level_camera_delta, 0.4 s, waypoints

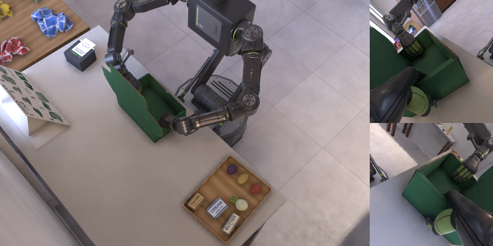R -232 1709 1164, -2 100 -2, 78 0 -62, 3, tips 18 38 123, 20 56 124, 5 55 124, -12 51 120, -27 56 108. L -54 1695 957, -5 100 5, 65 7 -75, 18, tips 14 -29 123, 20 -62 124, 4 -63 123, -12 -63 120, -28 -68 109. Base. Camera 2506, 1 87 50, 100 -1 0

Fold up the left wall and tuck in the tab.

R502506499500500500497t501538478i499478489m500495498r500495498l500500500 L502503499502500501482t504467486i500512496m500504499r500500501l500503500 B500500500
